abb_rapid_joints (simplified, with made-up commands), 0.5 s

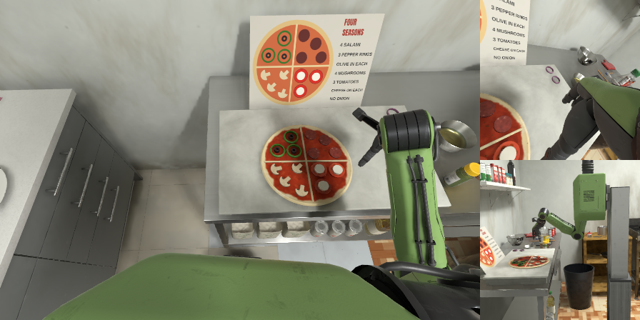R joints 6 28 125 -108 53, 447 -335 1090, 0 1 -100, 65 -76 0, 70, tips 15 -12 123, 15 103 125, 6 43 74, -10 40 66. Torso joints 887. Camera 114 4 1623, 47 3 -88, 7 -100 0
MoveAbsJ [6.5,28.4,125.0,-107.6,52.6], v10, fine, tool0;
g_MoveTo 70.3;
Set_thumb [15.2,-12.0,122.9];
Set_index [15.0,103.2,124.5];
Set_middle [6.5,43.5,74.0];
Set_ring [-10.2,40.1,65.6];
Set_torso [887.3];

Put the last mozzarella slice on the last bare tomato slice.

MoveAbsJ [10.2,30.7,118.8,-108.2,57.0], v80, fine, tool0;
g_MoveTo 71.7;
Set_thumb [15.4,-11.7,123.0];
Set_index [15.2,104.8,123.8];
Set_middle [6.5,43.6,73.5];
Set_ring [-10.2,40.1,65.7];
